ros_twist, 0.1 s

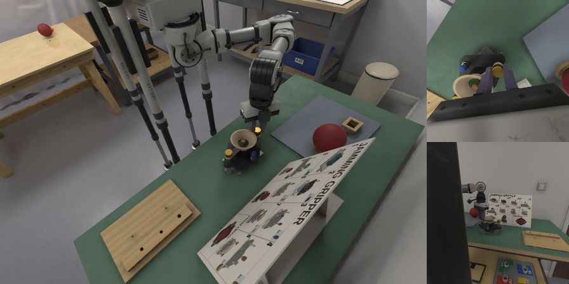R 610 -14 98, 0 0 -100, 46 89 0, 24. Base. Camera 887 -409 618, -51 38 -77, 67 73 -9

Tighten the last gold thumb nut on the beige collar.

twist: {linear: {x: 0.000, y: 0.000, z: 0.000}, angular: {x: 0.00, y: 0.00, z: -0.10}}
gripper: {position: 0.014}
cmd_vel: {linear: {x: 0.000, y: 0.000}, angular: {z: 0.00}}
